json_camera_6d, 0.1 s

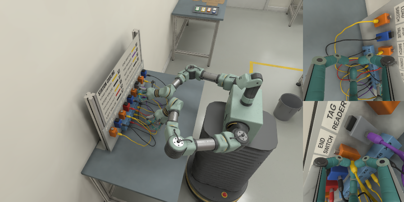R -100 -52 1570, -88 3 47, 35 70 62, 11, tips 0 -16 131, 10 6 130, -11 6 130. L -5 152 1338, -62 54 57, -79 -39 -48, 25, tips 0 20 133, 18 -11 133, -17 -10 133. Base. Camera 1299, -3 -66 -75
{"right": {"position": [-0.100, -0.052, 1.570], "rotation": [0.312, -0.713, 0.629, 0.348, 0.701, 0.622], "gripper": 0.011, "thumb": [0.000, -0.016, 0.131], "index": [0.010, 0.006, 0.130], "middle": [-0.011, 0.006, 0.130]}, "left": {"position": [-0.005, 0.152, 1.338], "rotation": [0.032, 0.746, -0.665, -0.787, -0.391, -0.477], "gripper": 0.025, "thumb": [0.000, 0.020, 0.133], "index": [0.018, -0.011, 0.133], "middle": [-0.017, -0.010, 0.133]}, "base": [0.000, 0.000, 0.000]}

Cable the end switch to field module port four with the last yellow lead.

{"right": {"position": [-0.099, -0.050, 1.574], "rotation": [0.314, -0.713, 0.627, 0.359, 0.701, 0.617], "gripper": 0.000, "thumb": [0.000, -0.001, 0.122], "index": [-0.007, -0.004, 0.116], "middle": [0.007, -0.004, 0.116]}, "left": {"position": [-0.007, 0.153, 1.339], "rotation": [0.032, 0.745, -0.666, -0.788, -0.390, -0.475], "gripper": 0.060, "thumb": [0.000, 0.038, 0.142], "index": [0.036, -0.021, 0.145], "middle": [-0.034, -0.020, 0.145]}, "base": [0.000, 0.000, 0.000]}
